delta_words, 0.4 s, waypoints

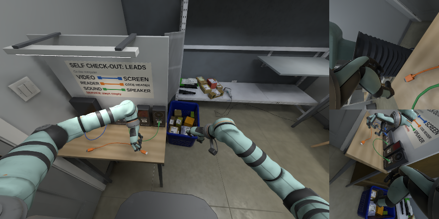R 152 526 311, 8 99 11, -79 0 62, 15, tips 15 20 90, 14 58 92, 5 36 62. L -124 559 292, 38 92 -2, 3 1 100, 17, tips 14 -19 91, 14 -60 92, 5 -37 62. Base. Camera 655, 0 71 71, 100 0 0

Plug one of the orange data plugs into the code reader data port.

R right 0 close 1t500500500m500500499 L right 3 down 26 cw 21 tipright 1 close 1t500500500i500500500m500500500
